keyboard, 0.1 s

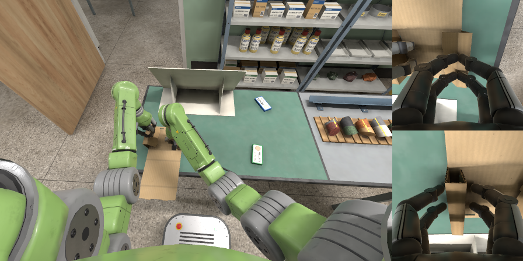R -80 714 394, 1 99 17, -100 0 5, 42, tips 18 -29 147, 18 29 147, -18 29 147, -18 -29 147. L -222 673 410, 8 100 -2, -99 8 6, 0, tips 18 7 146, 18 -6 146, -18 -7 147, -18 6 146. Base. Head 4 58. Camera 1595, 0 85 53, 100 0 0

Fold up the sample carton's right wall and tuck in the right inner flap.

R> z10 L> l1 z8 thumb 0 6 -1 index 0 -5 0 middle 0 -6 0 ring 0 6 0
